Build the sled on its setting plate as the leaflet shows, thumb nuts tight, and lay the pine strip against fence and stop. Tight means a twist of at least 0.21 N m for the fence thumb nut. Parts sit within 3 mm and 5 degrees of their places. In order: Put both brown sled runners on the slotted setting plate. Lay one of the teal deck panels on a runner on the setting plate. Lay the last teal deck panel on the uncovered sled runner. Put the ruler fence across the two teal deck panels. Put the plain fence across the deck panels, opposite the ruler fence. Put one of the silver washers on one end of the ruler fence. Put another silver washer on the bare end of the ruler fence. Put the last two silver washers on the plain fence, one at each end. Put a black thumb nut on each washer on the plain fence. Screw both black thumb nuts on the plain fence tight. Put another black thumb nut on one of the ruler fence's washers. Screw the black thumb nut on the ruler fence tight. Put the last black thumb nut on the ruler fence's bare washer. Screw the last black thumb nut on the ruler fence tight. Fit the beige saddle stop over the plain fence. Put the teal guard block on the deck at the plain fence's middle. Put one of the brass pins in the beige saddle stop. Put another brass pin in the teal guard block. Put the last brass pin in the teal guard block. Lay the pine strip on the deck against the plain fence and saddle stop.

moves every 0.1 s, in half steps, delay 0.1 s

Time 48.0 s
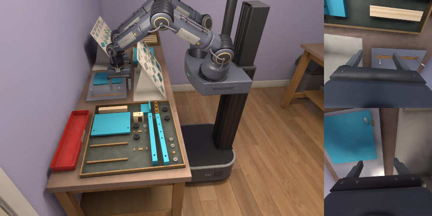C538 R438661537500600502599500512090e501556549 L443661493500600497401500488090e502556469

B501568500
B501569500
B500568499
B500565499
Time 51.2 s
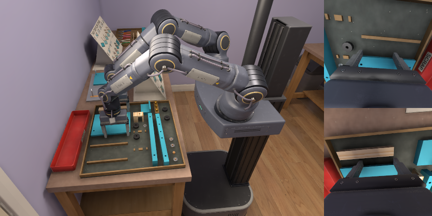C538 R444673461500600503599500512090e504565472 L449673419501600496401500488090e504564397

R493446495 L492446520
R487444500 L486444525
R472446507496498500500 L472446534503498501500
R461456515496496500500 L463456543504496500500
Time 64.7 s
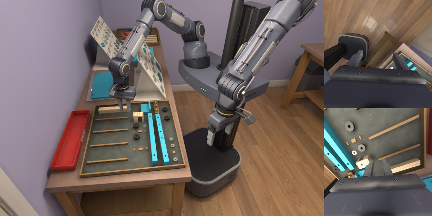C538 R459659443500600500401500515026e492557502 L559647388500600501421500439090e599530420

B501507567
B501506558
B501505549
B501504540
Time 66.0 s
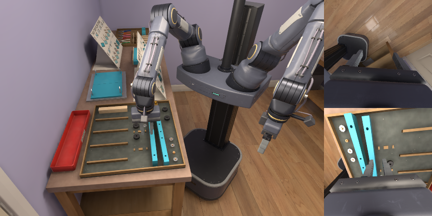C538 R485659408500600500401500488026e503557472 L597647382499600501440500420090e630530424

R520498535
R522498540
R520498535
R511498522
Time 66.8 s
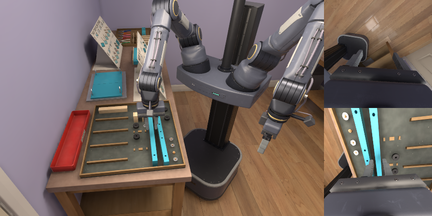C538 R490659416500600500401500489026e504551476 L597647382499600501440500420090e630530424

hold
R499520503501500502500
R499542503
R501550502
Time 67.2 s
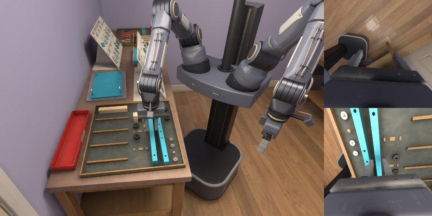C538 R490662416500600501401500488026e505552475 L597647383499600501440500420090e630530424

R501544502
R502536504
R500526504
R499514503
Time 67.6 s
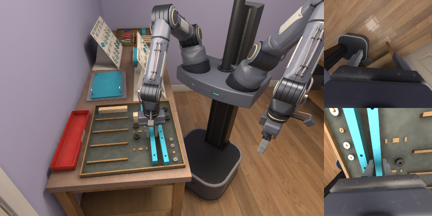C538 R490672416500600501401500489026e504558471 L597647382499600501440500420090e630530424

hold
hold
R502498504498500501485
hold
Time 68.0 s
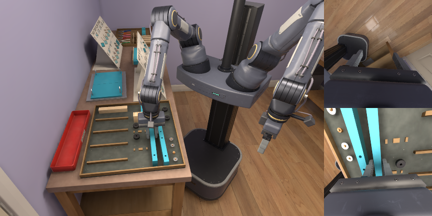C538 R490673416500600500401500489026e504559471 L597647383499600501440500420090e630530424

R501498502500500500500
hold
hold
hold
R498474505
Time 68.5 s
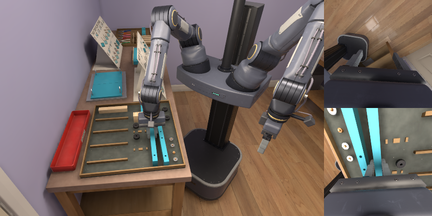C538 R490673416499600500401499489019e504559471 L597647382499600501440500420090e630530424

R497446508
R491428513
R483424524
R467432541
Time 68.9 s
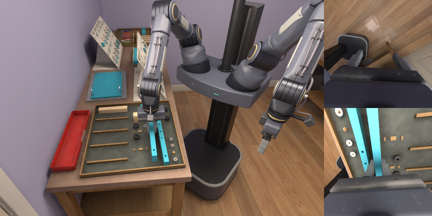C538 R489664417499600500401499489019e504553475 L597647382499600501440500420090e630530424

R454444556
R444464572
R437480580500498500500
R431490586
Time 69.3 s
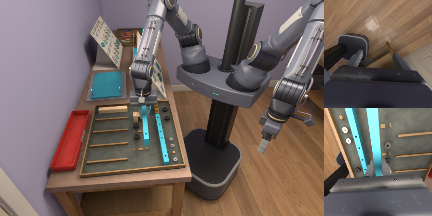C538 R480652428499600500401499489019e500543486 L597647383499600501440500420090e630530424

R429496586
R430498588
R430498588
R432498587
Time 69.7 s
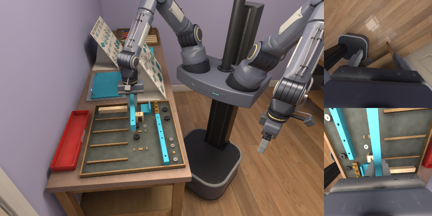C538 R464651447500600500401500488019e492539499 L597647383499600501440500420090e630530424

R431498586500498500500
R429498586
R431498586
R433498586
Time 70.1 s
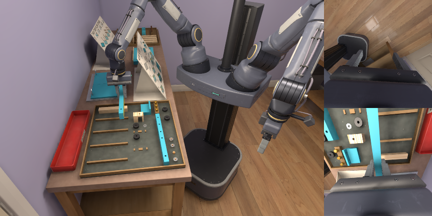C538 R449651466500600500401500487019e486539511 L597647383499600501440500420090e630530424

R430498588501500502500
R430498588
R431496586
R433498585500498500500
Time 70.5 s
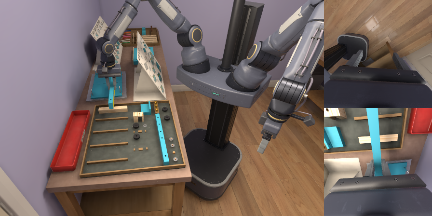C538 R433651484499600500401499486019e481540521 L597647383499600501440500420090e630530424

R432498587
R432498587
R431498586
R431498586
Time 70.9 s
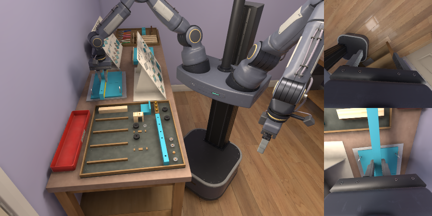C538 R418651503500600500401500485019e475544529 L597646383499600501440500420090e630530424

R432498587501498502500
R432498587
R436502583
R452518562
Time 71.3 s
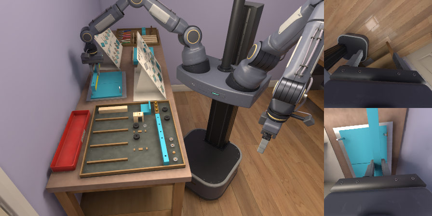C538 R403651521499600500401499485019e469552536 L597646383499600501440500420090e630530424

R472530534
R489522514
hold
R503498501500500500500
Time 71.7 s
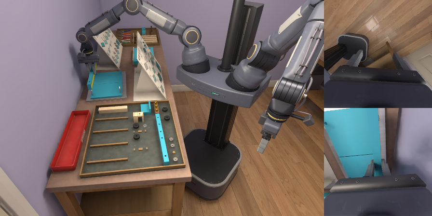C538 R395655530499600500401499485019e465560539 L596646383500600501440500420090e630530424

hold
hold
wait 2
R504498498
hold
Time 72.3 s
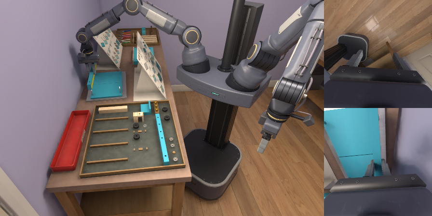C538 R395656530499600500401499485019e464560539 L597646383500600501440500420090e630530424

hold
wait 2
R502504499
R500508500499500498500
R501508502
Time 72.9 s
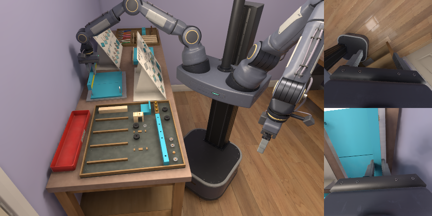C538 R395656530499600500401499485019e464561539 L597646383499600501440500420090e630530424

R501508502
R503508501
R503508501
R503508501
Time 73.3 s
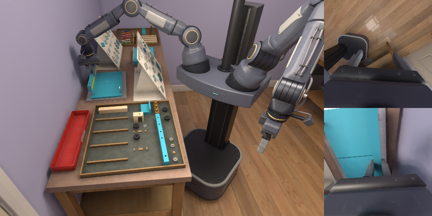C538 R395659530500600500401500485019e463562539 L597646383499600501440500420090e630530424

R503508501
R503508501
R503508501
R503508501
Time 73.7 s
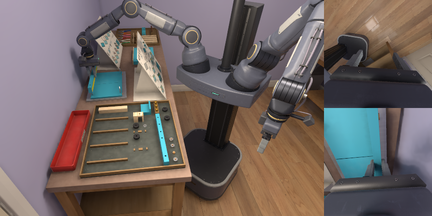C538 R395661530500600500401500485019e463564539 L597646383500600501440500420090e630530424

R500508500
R502508499
R503508501
R503508501
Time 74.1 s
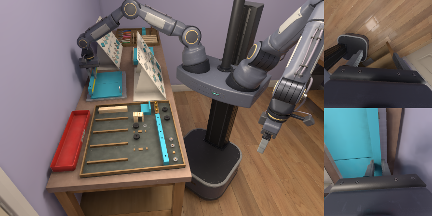C538 R395663530500600500401500485019e462565539 L597646383500600501440500420090e630530424

R503508501
R502508499
R503508501
R501506502
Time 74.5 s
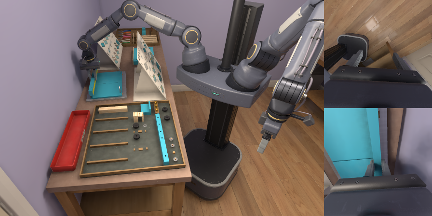C538 R395666530500600500401500485019e462566539 L597646383499600501440500420090e630530424

R503508501
R503508501
R503508501
R503508501
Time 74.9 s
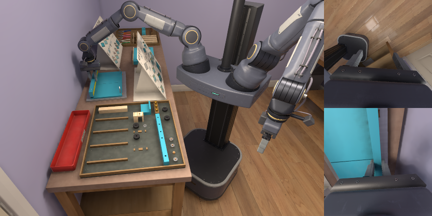C538 R395668530500600500401500485019e461568539 L597646383500600501440500420090e630530424

hold
R503502501
hold
R503498501
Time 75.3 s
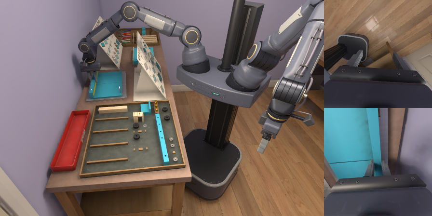C538 R395669530500600500401500485019e461568539 L597646383499600501440500420090e630530424

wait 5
R502498499500500500515
R502498499500500500510
hold
hold
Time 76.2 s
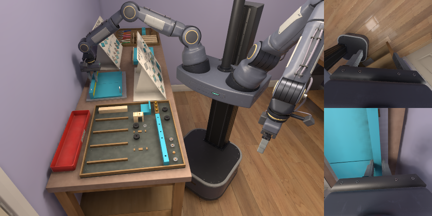C538 R395669530500600500401500485029e461568538 L597646383499600501440500420090e630530424

hold
hold
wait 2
R503472501
R505446497
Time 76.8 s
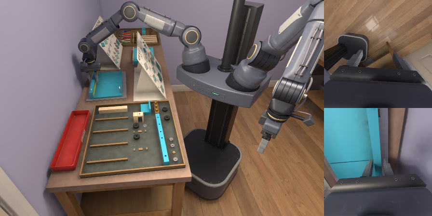C538 R395669530500600500401500485029e461568538 L597646383500600501440500420090e630530424

R522432480
R539438461500500500505
R556462441
R568486426
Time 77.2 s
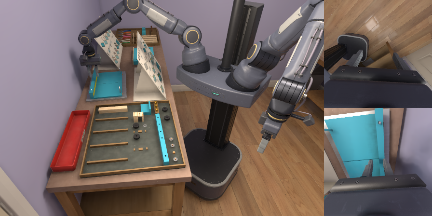C538 R401656524500600500401500485029e466558537 L597646383500600501440500420090e630530424

R573498422
R576500420
R576502420
R575502421
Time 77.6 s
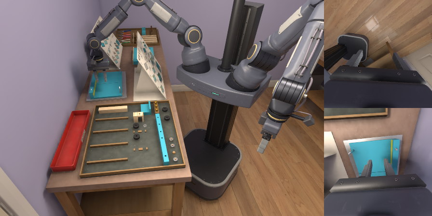C538 R416655507500600500401500485034e472548531 L597647383500600501440500420090e630530424

R576502420
R575502421
R575502421
R575502421
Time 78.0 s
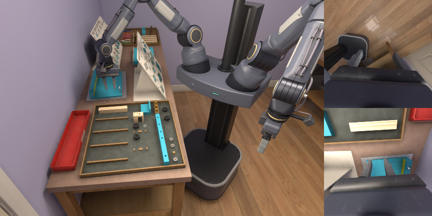C538 R433656489500600500401500485034e478543523 L597647383500600501440500420090e630530424

R575502422
R575502421
R576502420
R574502423
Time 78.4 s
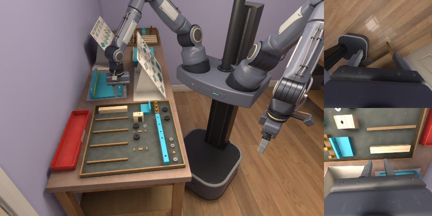C538 R449657472500600500401500485034e483541513 L597647383499600501440500420090e630530424

R573502422
R575502421
R576504420
R576502420
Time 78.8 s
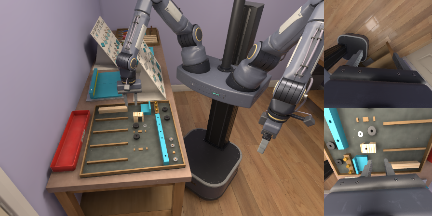C538 R465658454500600500401500485034e489540502 L597647383499600501440500420090e630530424

R575502421
R575502421
R575502421
R574502423
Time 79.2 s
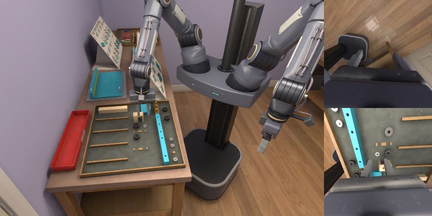C538 R481659437500600500401500485034e497543490 L597647383499600501440500420090e630530424

R575502421500502500500
R572502424e548526443
R558502438e539524456
R546502453e529520468
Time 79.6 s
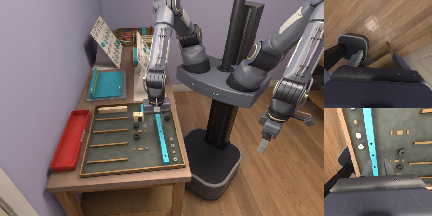C538 R497659420500600501401500486034e506547478 L597647382499600501440500420090e630530424

R522500478e513512482
R506498495
hold
hold
hold
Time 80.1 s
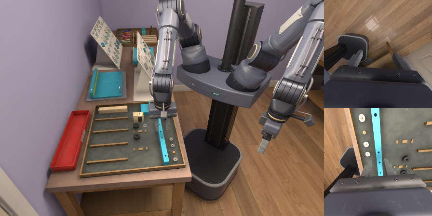C538 R501660415500600500401500486034e510550474 L597647383499600501440500420090e630530424

hold
R498500505
R496500506
hold
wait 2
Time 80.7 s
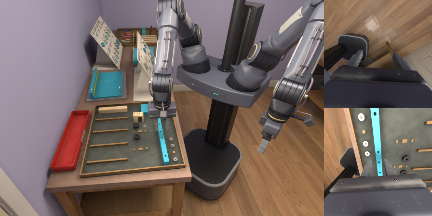C538 R501660415500600500401500486034e510549474 L597647383499600501440500420090e630530424

R498520501
R496540500499500498500
R496546502
R499540503
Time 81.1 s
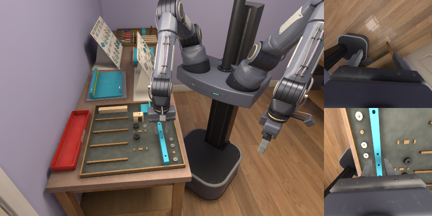C538 R500665415501600500401501486034e509552472 L597647382499600501440500420090e630530424

R500534504
R499526503
R499514503
hold
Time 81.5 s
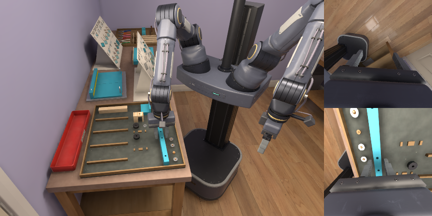C538 R500672415501600500401501486034e508557469 L597647382499600501440500420090e630530424

hold
R501498502500500500477
hold
hold
hold
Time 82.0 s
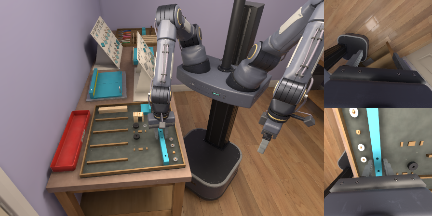C538 R500673415501600500401501486023e508558469 L597647382499600501440500420090e630530424

hold
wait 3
R499474503
R497448504
R493432508
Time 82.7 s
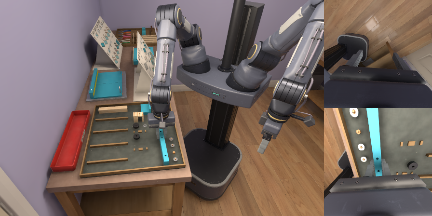C538 R500671415501600500401501486019e508556470 L597647382499600501440500420090e630530424

R486426516
R470430530
R454440543
R436460556
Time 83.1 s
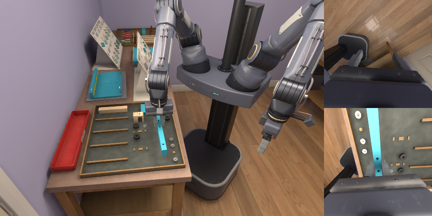C538 R497656418500600500401500485019e507547478 L597647383499600501440500420090e630530424

R425480566
R418494574
R418498578
R422498581
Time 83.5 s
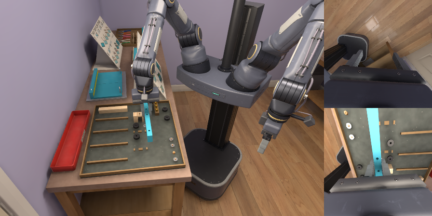C538 R482651431501600500401501485019e499542488 L597647383499600501440500420090e630530424

R426498581
R430498584
R433500589
R436500592
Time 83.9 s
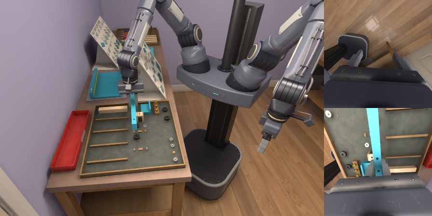C538 R465651448501600500401501486019e492539500 L597647383499600501440500420090e630530424

R442498591
R447498595
R452498597
R458498599501498502500
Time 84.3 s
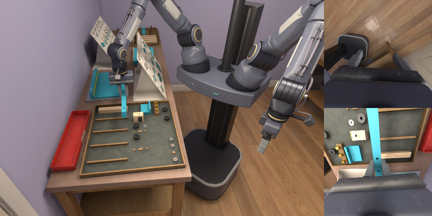C538 R452651468501600500401501486019e486537512 L597647383499600501440500420090e630530424

R458498604
R465498605500500500500
R467498605
R473498607
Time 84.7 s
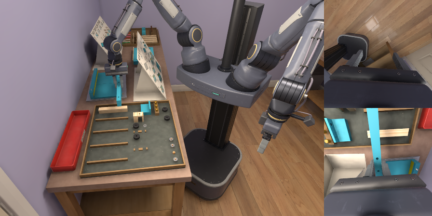C538 R443651490500600500401500485019e484536525 L597647383499600501440500420090e630530424

R479498606
R483498609
R486500607
R487500609
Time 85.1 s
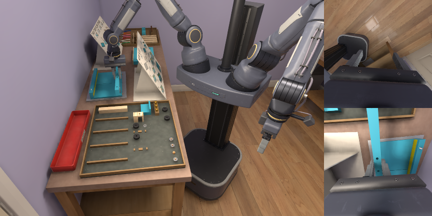C538 R437651513500600500401500485019e485535536 L597646383499600501440500420090e630530424

R487502605
R490516579
R496530542
R500524518
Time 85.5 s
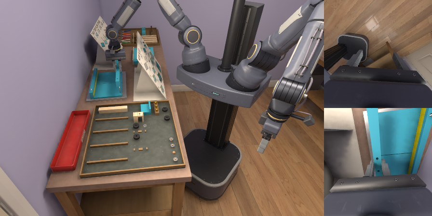C538 R434653534501600500401500485019e485535545 L597646383499600501440500420090e630530424

hold
hold
hold
hold
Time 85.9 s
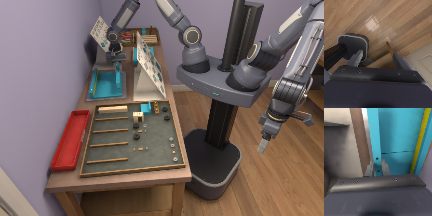C538 R434656536500600500401500485019e483537545 L597646383499600501440500420090e630530424

hold
R504498498
hold
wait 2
R503500501500498500500
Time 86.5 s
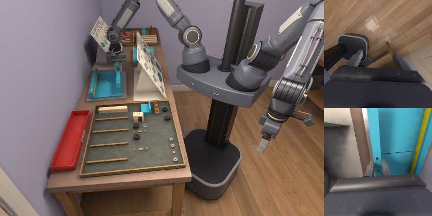C538 R434656536500600500401500485019e483537545 L597646383499600501440500420090e630530424

R504504500
R504508500
R503508501499500503500
R503510501
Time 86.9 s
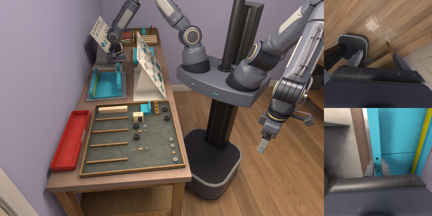C538 R435658536500600500401500484019e482537545 L597646383499600501440500420090e630530424

R503510501
R503510501
R500508500
R500508500
